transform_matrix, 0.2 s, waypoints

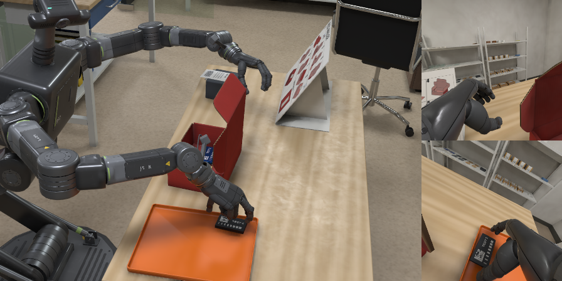R 675 -291 51, 4 20 -98, 99 -15 1, 92, tips 15 -7 124, 23 101 126, 6 100 125, -9 40 66, -22 39 60. L 699 189 188, 26 -62 -74, -91 9 -39, 42, tips 15 -18 125, 21 -75 126, 4 -75 125, -13 -76 121, -27 -78 109. Base. Camera 757 -1479 1017, -10 84 -53, 99 14 4
right matrix: 0.147 0.988 0.045 0.675 0.969 -0.153 0.196 -0.291 0.201 0.014 -0.980 0.051; gripper: 0.092; thumb: 0.015 -0.007 0.124; index: 0.023 0.101 0.126; middle: 0.006 0.100 0.125; ring: -0.009 0.040 0.066; little: -0.022 0.039 0.060
left matrix: -0.314 -0.914 0.257 0.699 -0.779 0.093 -0.620 0.189 0.543 -0.395 -0.741 0.188; gripper: 0.042; thumb: 0.015 -0.018 0.125; index: 0.021 -0.075 0.126; middle: 0.004 -0.075 0.125; ring: -0.013 -0.076 0.121; little: -0.027 -0.078 0.109
base: 0.000 0.000 0.000

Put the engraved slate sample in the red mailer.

right matrix: 0.128 0.990 0.054 0.679 0.970 -0.137 0.203 -0.289 0.208 0.026 -0.978 0.051; gripper: 0.093; middle: 0.007 0.101 0.126; little: -0.021 0.040 0.060
left matrix: -0.320 -0.914 0.251 0.700 -0.776 0.100 -0.623 0.189 0.544 -0.394 -0.741 0.188; index: 0.021 -0.075 0.125; ring: -0.013 -0.075 0.121; little: -0.027 -0.077 0.109
